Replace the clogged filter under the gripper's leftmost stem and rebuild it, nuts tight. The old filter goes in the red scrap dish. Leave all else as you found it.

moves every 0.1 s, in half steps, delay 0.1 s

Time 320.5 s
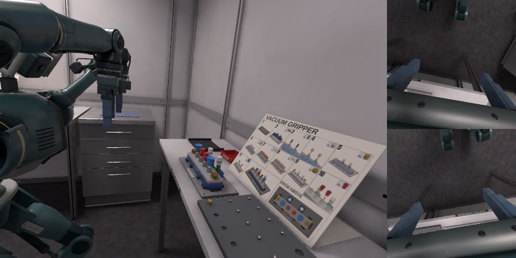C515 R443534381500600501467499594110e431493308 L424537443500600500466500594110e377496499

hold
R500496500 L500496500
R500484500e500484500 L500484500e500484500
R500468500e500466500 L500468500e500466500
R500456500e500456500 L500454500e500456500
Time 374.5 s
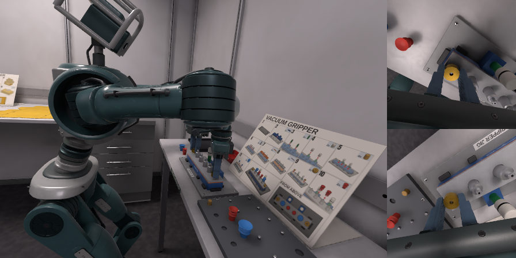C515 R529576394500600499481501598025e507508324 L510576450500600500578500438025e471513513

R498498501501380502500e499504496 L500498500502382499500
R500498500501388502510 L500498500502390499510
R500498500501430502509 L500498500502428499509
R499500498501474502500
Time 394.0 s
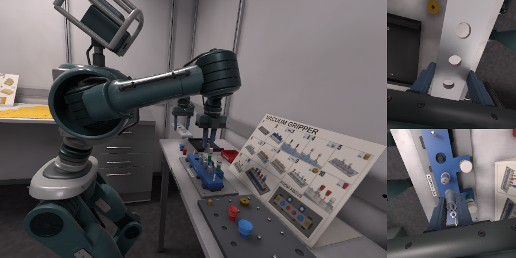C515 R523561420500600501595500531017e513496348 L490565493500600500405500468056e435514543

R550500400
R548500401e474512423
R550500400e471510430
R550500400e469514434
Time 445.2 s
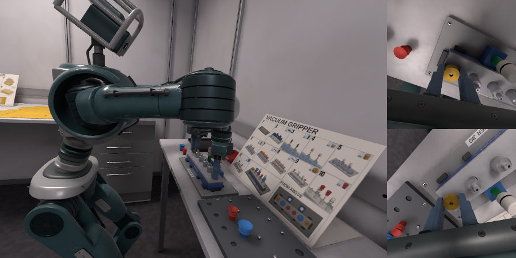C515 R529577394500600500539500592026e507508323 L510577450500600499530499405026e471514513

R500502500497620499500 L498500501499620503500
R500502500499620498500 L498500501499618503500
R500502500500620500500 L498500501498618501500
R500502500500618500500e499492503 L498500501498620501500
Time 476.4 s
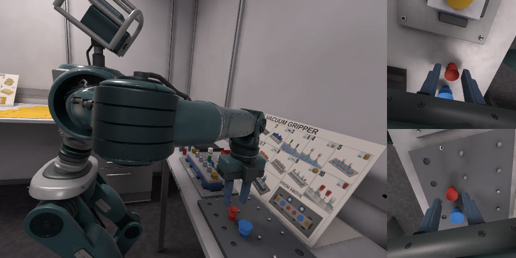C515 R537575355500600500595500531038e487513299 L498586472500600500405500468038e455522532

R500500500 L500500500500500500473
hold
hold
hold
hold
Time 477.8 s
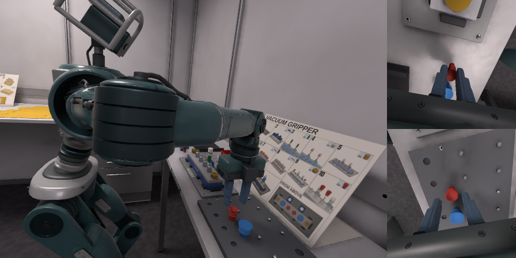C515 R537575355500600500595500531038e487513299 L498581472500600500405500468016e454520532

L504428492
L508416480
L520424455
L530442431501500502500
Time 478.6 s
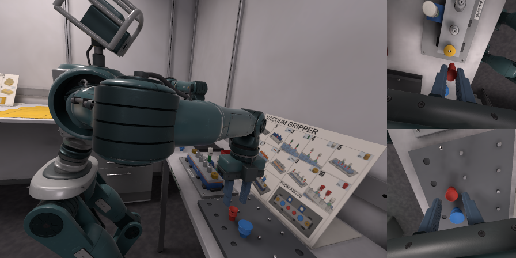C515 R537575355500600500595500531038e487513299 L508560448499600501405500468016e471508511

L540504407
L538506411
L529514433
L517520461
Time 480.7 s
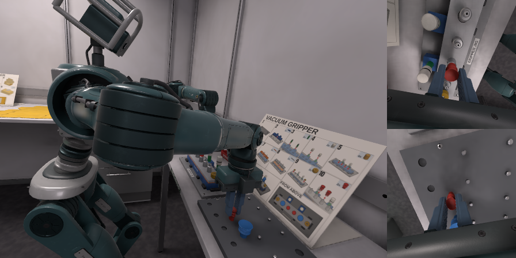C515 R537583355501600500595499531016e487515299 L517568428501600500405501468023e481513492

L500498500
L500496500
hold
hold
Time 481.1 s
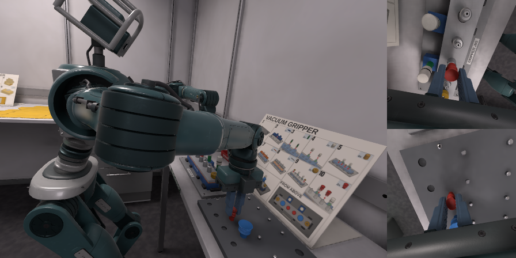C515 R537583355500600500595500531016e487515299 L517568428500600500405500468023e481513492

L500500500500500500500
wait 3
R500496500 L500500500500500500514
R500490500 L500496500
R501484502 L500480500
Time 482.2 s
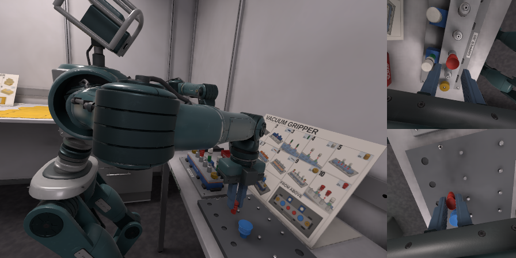C515 R537575355500600501595499531016e487514299 L514561434500600500405500468046e478509499

R494426526 L462496597
R485438556498498501500 L459500602
R479458582e541464542 L459500602
R475478598 L461504602
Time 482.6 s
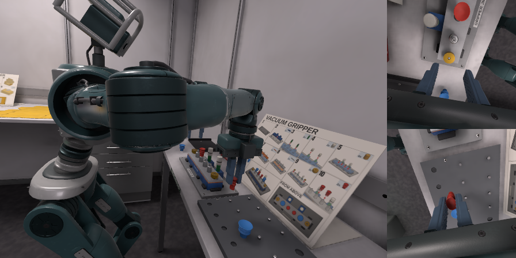C515 R534562366500600500595500532016e492508304 L506561455501600500405500468046e467510518

R474492603 L461508602
R472498604 L460518601
R474500603 L461530595
R472500604e545474579 L466554582
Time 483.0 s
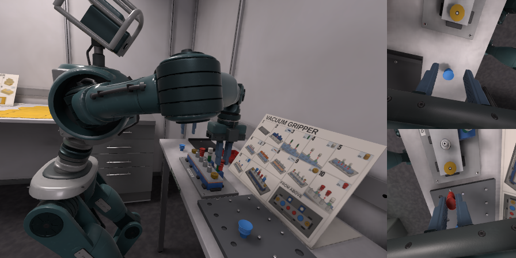C515 R529560389500600500595500532016e503503318 L497564476501600499405500468046e451514534

R474500603500500500500e541474584 L476570563
R476502602e537480589 L485568537
R477506596e532490585 L493554515
R483512570e521496566 L498530504
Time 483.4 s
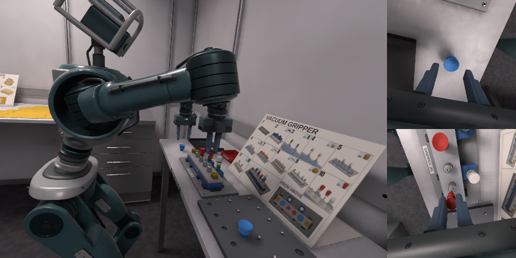C515 R524561408500600499595500532017e509499332 L494576485500600500405500468046e443519539

R488518542
R494514519
hold
hold
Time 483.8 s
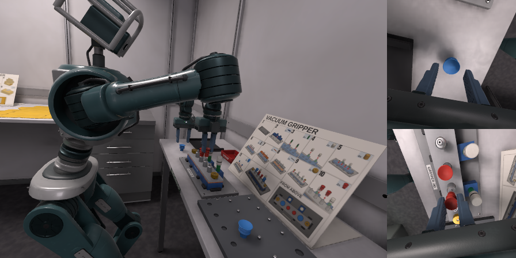C515 R522563416500600500595500532021e512499342 L494579485500600500405500468046e443521539

hold
R500506500 L500518500
R500510500 L500536500
R499516503 L500540500
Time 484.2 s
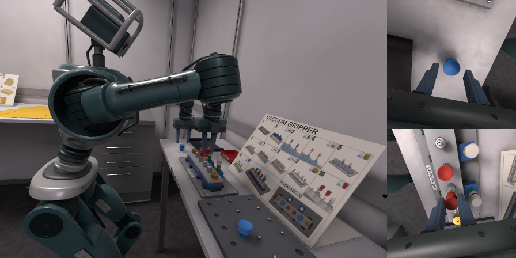C515 R522564416500600500595500532022e512499342 L494581485500600500405500468046e443521539

R498518501 L500530500500500500473e502508499
R500520500 L500518500e502500499
R502522499
R500520500
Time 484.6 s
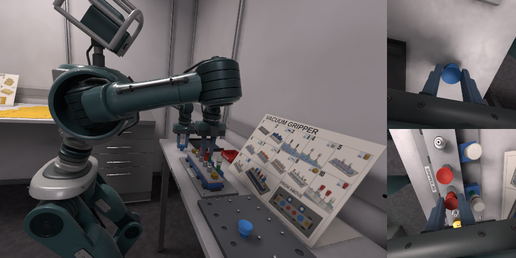C515 R522568417500600500595500532023e513501343 L494587485500600500405500468033e443523539

R500522500
R502526499
R502526499
R502522499
R502514499
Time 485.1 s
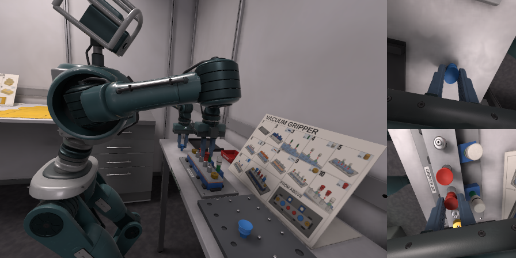C515 R521568417501600500595499532023e513501343 L493587485500600500405500468023e443523539

R502506499
R502498499
R502496499
hold
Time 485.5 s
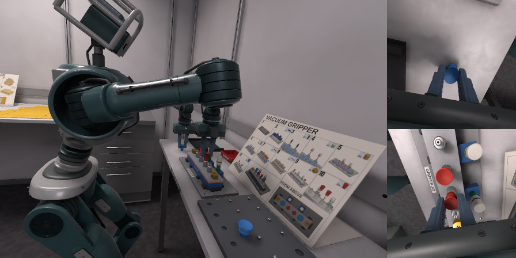C515 R522568417500600500595500532023e513501343 L494587485500600500405500468024e443523539

hold
R500500500500500500500
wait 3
R500500500500500500514 L500496500
R500496500 L500490500
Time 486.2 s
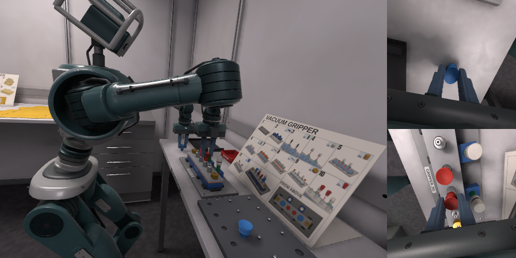C515 R522568417500600500595500532023e513501342 L494587485500600500405500468023e443523539

R501480497 L500484500
R502464492 L500476500
R509464467 L500462500
R517476437500500500509 L501448497
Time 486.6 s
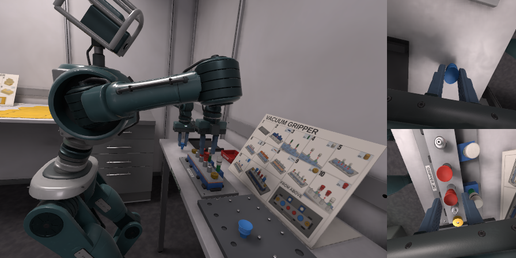C515 R522563415500600500595500532037e512499339 L494582485500600500405500468023e443521539

R523490411 L504426488
R527496399 L510412476
R528500393e458516415 L522422451
R528500393e453512421 L531444425
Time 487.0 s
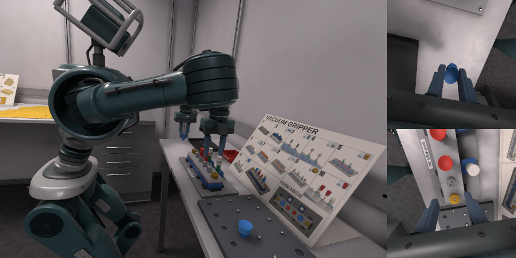C515 R526561399500600501595500532046e507501326 L495569483500600500405500468023e445516538

R529500395 L538468408
R529500395 L541486401e577482432
R529502395 L543498400e574486424
R529504395 L543500400e570490418
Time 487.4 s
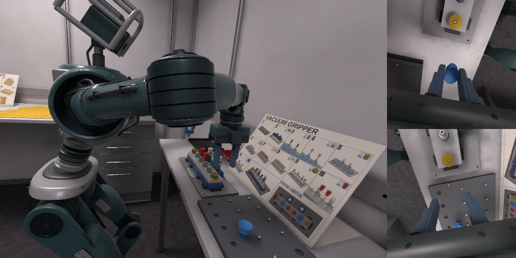C515 R532561376500600501595500532046e496505309 L502560465500600500405500468023e460511526

R529510395 L543502400
R529520397 L539504405
R527538406 L529512429
R520552420 L518520459
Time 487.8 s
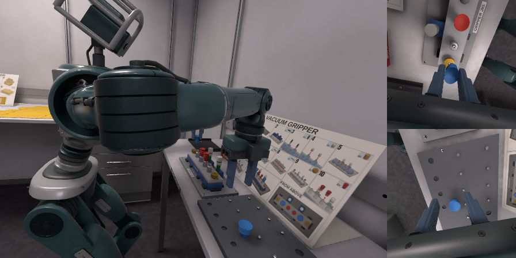C515 R538563353500600501595500532046e486511299 L511561444499600500405499468023e474509508

R512556450 L509516484
R507548478
R504528495 L500500500500502500500
R500510500
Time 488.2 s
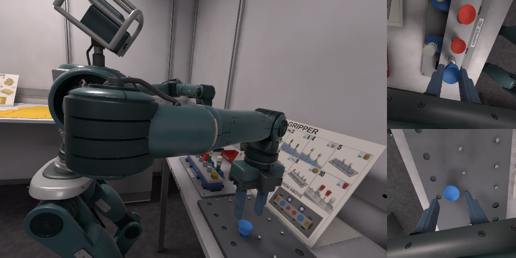C515 R542575341499600500595501532046e482516295 L514563438500600500405500468028e477511503

hold
hold
R498518501 L498506501
R498536501 L498512501
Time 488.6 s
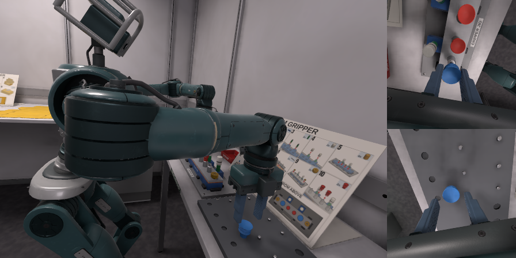C515 R542575341500600500595500532046e482516295 L514563438500600500405500469031e477511503

R497540499 L498516501
R500532500502500499473 L500518500
R500518500 L500518500
R500506500 L500520500
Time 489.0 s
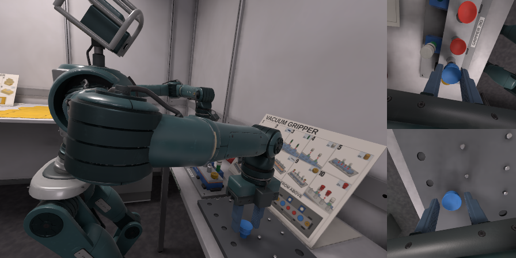C515 R541583341500600500595500532039e482517295 L513567439500600500405500469032e477513503

L500520500
L500520500
L500524500
L500526500
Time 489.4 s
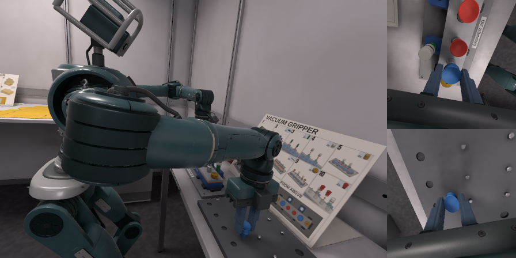C515 R541583341500600500595499532023e482517295 L513568439500600500405500469032e477513503

L500520500
L500512500
L500504500
L500496500
L500494500
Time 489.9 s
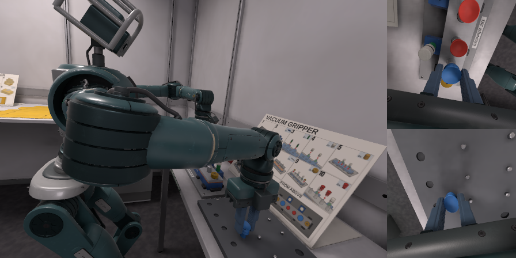C515 R541583341500600500595500532023e482518295 L513568439500600500405500469032e477513503

hold
hold
L500500500
hold
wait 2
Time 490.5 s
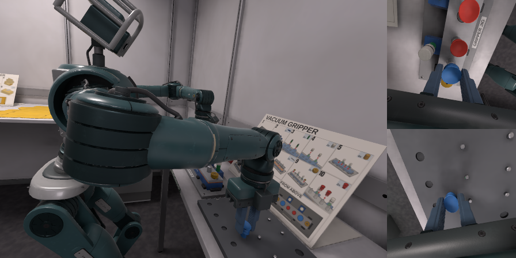C515 R541583341500600500595500532023e482517295 L513568439500600500405500469032e477513503

R500496500 L500500500500500500514
R500490500 L500496500
R500482500 L500472500
R500476500 L498446501
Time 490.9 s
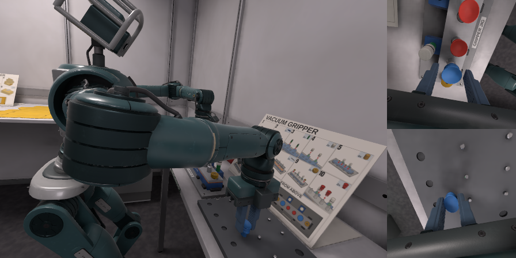C515 R541581341500600500595500532023e482517295 L513566439500600500405500469046e477512503

R500462500 L491426511
R499448503 L478420525
R497430514 L458432548
R493424532498500501500 L442454567
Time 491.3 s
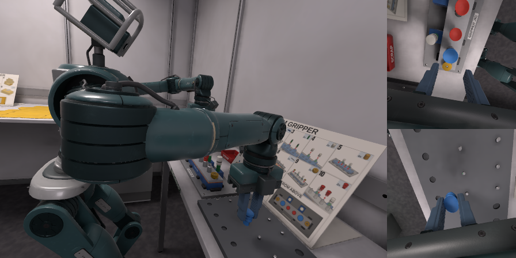C515 R541571342500600501595499532023e481516295 L509551444500600500405500469046e472505508

R484438562 L432476581
R477460589 L427490585
R473480601e542470536 L427498585
R472492607500502500500 L429500581
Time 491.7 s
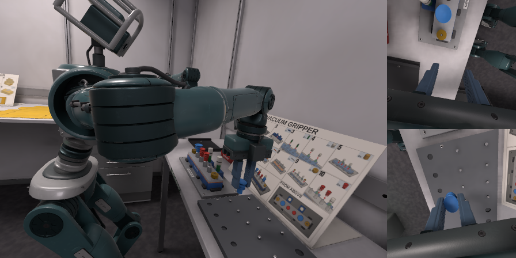C515 R537561359500600500595500532023e489511301 L494547461501600500405500469046e459505526

R470498608 L443500566
R470502608 L459500546
R472502607 L478502525
R472500607
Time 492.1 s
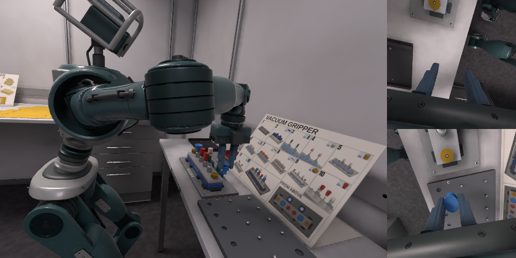C515 R531561380500600500595500531023e497507310 L485547471500600500405500469046e449507534

R474502606e546476577
R475504600e540476579
R479510575
R487518545
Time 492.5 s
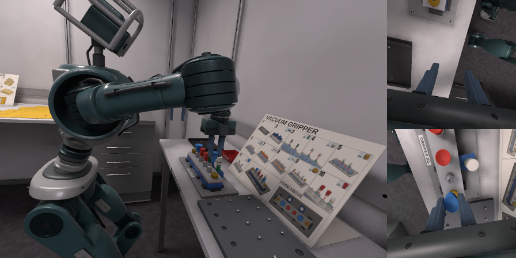C515 R525562403500600500595500531023e509502330 L484547472500600500405500469046e448507535

R496514519
R499506506
hold
hold
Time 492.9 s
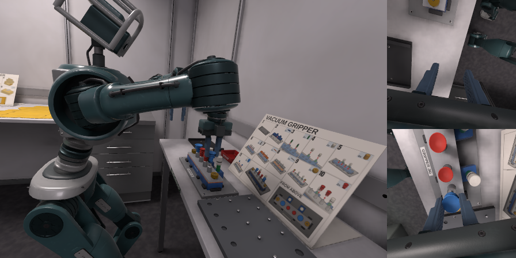C515 R525563406500600500595500531028e510502332 L484547472500600500405500469046e448507535

R502504499
R501510497
R501516497
R500518500
